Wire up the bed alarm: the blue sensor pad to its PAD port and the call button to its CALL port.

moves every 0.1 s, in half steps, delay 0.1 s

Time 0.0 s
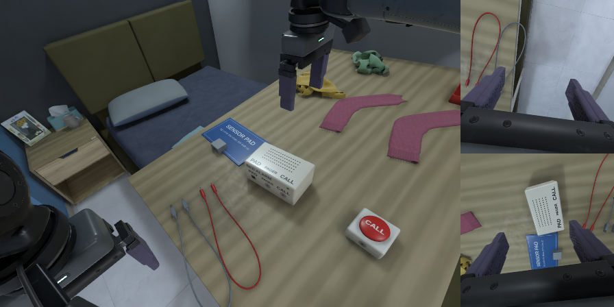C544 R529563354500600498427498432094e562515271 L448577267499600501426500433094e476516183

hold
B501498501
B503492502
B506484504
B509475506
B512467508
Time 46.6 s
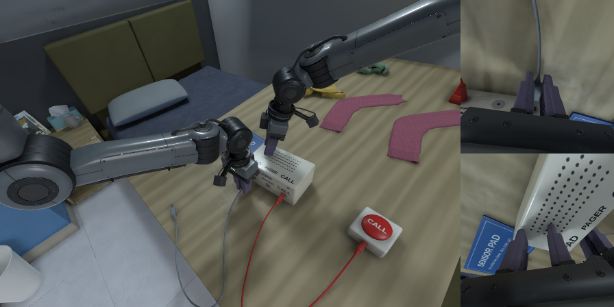C544 R512618372477597502485499401032e589519333 L486635349502600501428501569015e412552306

L503498505
L503498507
L502498509
L505500507
L505500507
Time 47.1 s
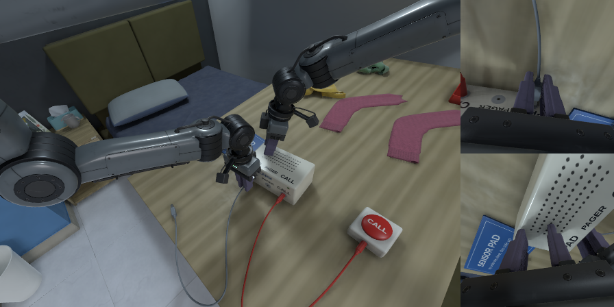C544 R512618372477597502485499401032e589519333 L487635351502600501428501569015e414552308

L505500507
L506500509
L506500509
L506500509
L508500512502500500500
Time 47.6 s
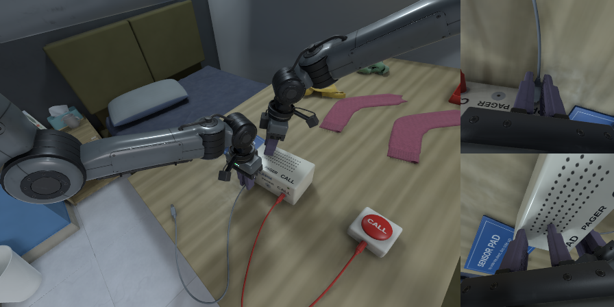C544 R512618372478597502485499401032e589519333 L488635352501600501428500569015e416552309

L510500514
L511500514
L511500514
R500500502500500500500 L500500502
hold
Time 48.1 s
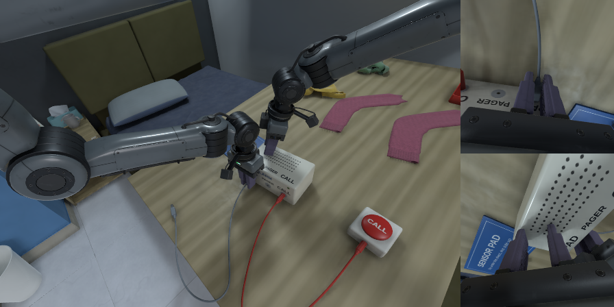C544 R512618372478598502485498401032e589519333 L489635353500600501428500569015e418552310

L498500498500500500500
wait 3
L498500498
hold
L498500498
hold
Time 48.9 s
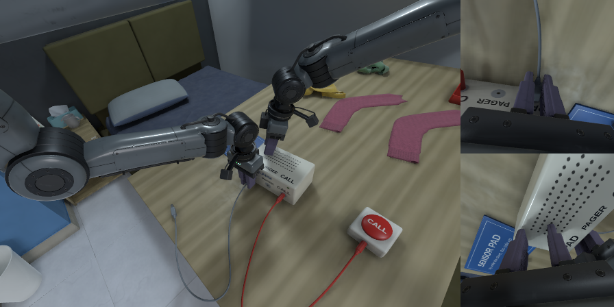C544 R512618372478597502485499401032e589519333 L489635353501600501428500569015e417552310

hold
hold
L498500498500500500517
hold
hold
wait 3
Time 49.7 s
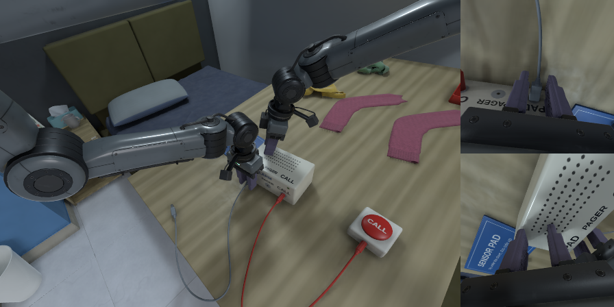C544 R512618372478597502485499401032e589519333 L489635352501600501428500569032e417552310

hold
hold
R493476497500502500500 L495484495500498498500
R481452492498508500500 L489468484499496496500
R451450478496522497500 L480468457497488485500
R421460466495534495500 L474474434496478477500
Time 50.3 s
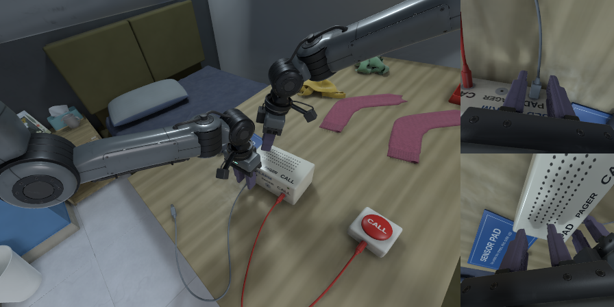C544 R509611371478598502480498402032e590518332 L488630350504600501426503567032e414552307

R408466462495538495500 L468482423495474475500
R414470469495536495500 L471484429495474473500
R424472473495532495500 L478486437495476473500
R428476470495530495500 L477488441496478477500
R437480469497530495500 L476488444496480477500
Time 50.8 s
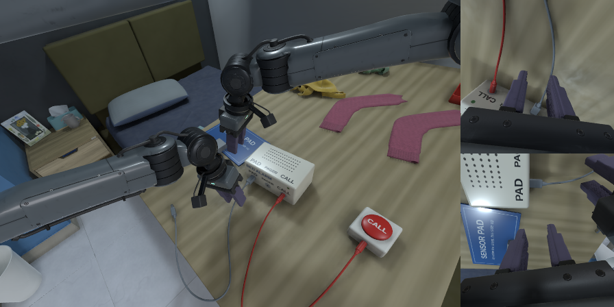C544 R485602361484599504449495414032e579529330 L480626330528596499416525548032e401548279

R433488467495532495500 L477486442497478475500
R418504462493538493500 L473484430496474471500
R399522452493542495500 L467480418494470468500e453436418
R396544457495540495500 L461478415492468466500
R404560461493540495500 L465476418493468464500
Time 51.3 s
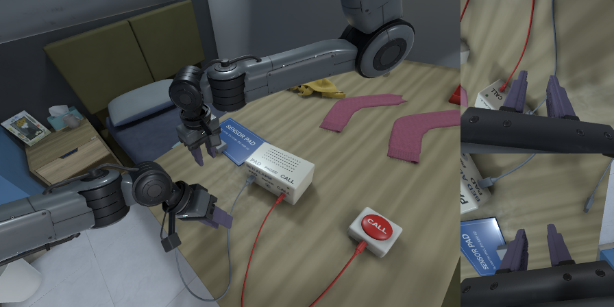C544 R463603352491600504422495437032e560544359 L473622311552585506417549525032e392534255

R410566458493540495500 L466478414493468464500
R415566457493538495500 L465478416494470466500
R415562463495536495500 L466478424496470467500
R425554467494532497500 L469480437496474471500
R443540477496526497500 L479484453496480479500
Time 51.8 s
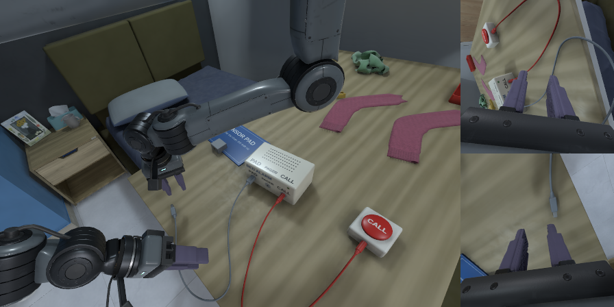C544 R438621341498600500405498469032e529552349 L464616288573565519434575499032e376515242

R466526485498516498500 L489490473499488485500
R487510495500508500500 L496496489
R498502500
L502500500500500500500
hold
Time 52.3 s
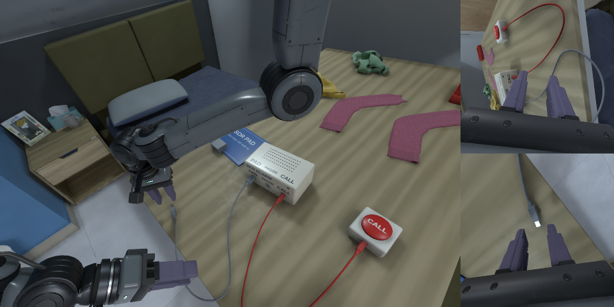C544 R432626338499600499402499480032e518552344 L462614283577559524441580493032e373510240

R500510500500492500500
R500534502500478500500e498500502
R500552502500470500500
R500556502498480500500
R500546500498492502468
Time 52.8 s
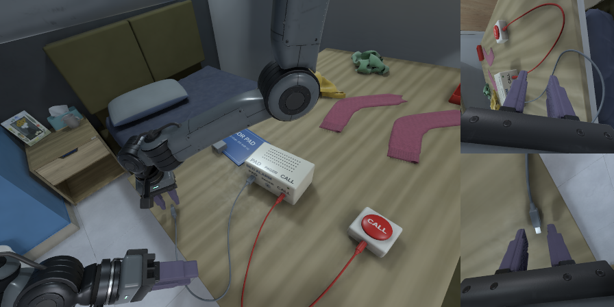C544 R432634339499600499406499465032e517552344 L462614282577559524441580493032e373510240

R500524498
R500506500 L502500500
hold
hold
hold
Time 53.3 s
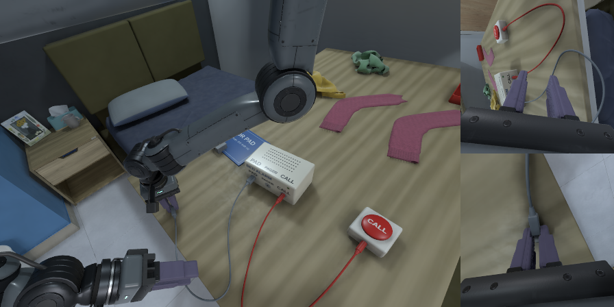C544 R432639338499600498407498463012e515552342 L462614282577559524441580493032e373510240

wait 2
R506474503500500502500 L501500525499498504500
R515450505498500510500 L502502551498498508500
R543450510494502531500 L504502584500498512500
R568458515490502553500e669478447 L504504605499496514500
R583460522488504563500e677454428 L507504611499496516500
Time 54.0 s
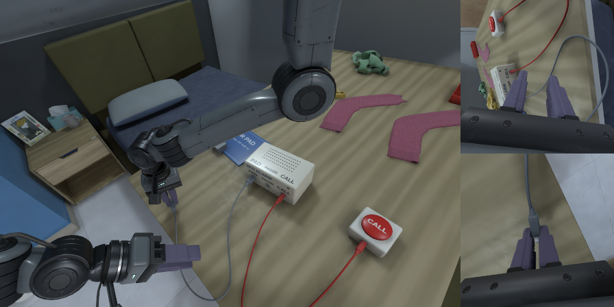C544 R435631339487599496408487464012e528552341 L462614293573564525436577492032e375513241

R584460527489504565500e660440443 L503502613499496516500
R583458526489504567500 L496500613499496516500
R581458524488502563500 L498500607499496516500
R568466517488500551500 L500500586500496512500
R547476511491500537500 L497500556498498508500
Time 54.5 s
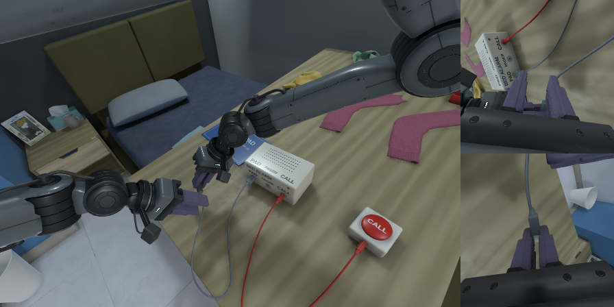C544 R458620346435575488430434471012e569537331 L462614323562574527426566488032e383527250

R522488504494502519500 L493500525499498506500
hold
hold
hold
hold
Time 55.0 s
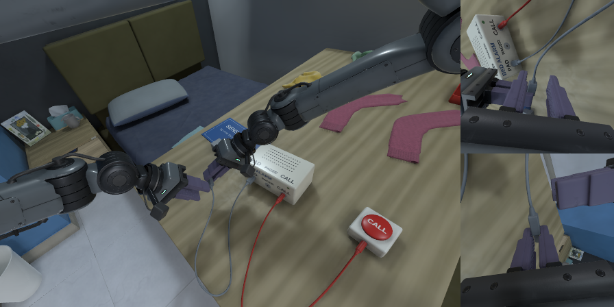C544 R464617347423562485442422474012e576532334 L462614331558577527423563487032e385531253

L511512518502502500500
L519522536502504498500
L523526541502502498500
L517526530
L510516514
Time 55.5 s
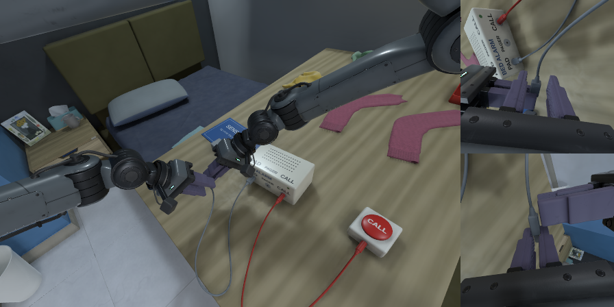C544 R465617347423562486442423474012e576532334 L465618337559576528424564489032e389536258

hold
hold
L500500498500500500468
hold
L500500500
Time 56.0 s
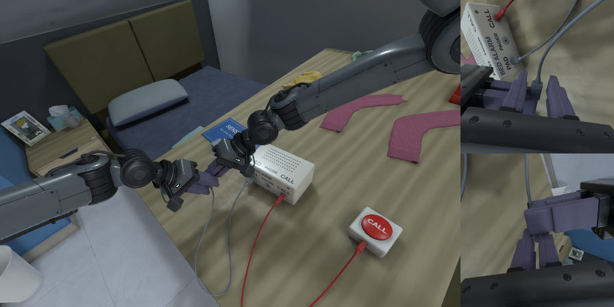C544 R464617347423562485442423474012e576532334 L466620339559576528424564489032e391537260

hold
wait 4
R500500500500500500520
hold
hold
hold
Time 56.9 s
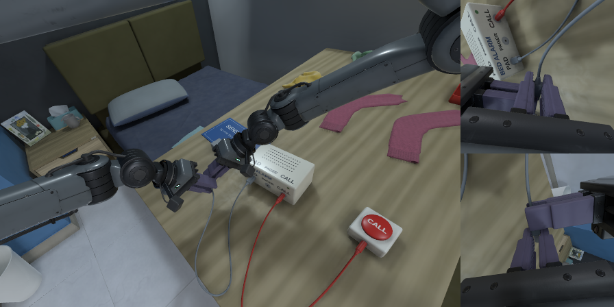C544 R464617347423562485442423474012e576532334 L466620339559576528424564489015e391537260

hold
hold
R502494502502500502500
R503482507505500505500
R506478520507500503500
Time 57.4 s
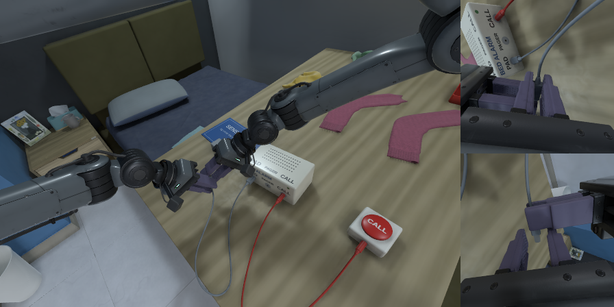C544 R465616347423562486443422474032e577532334 L466620339559576528424564489015e391537260

R511482539508502500500
R514494556506504489500 L494502509501506504500
R516512564502506478500 L485504524502516513500
R517524572501508474500 L474504540504528521500
R517530572501510472500 L463504556506540530500
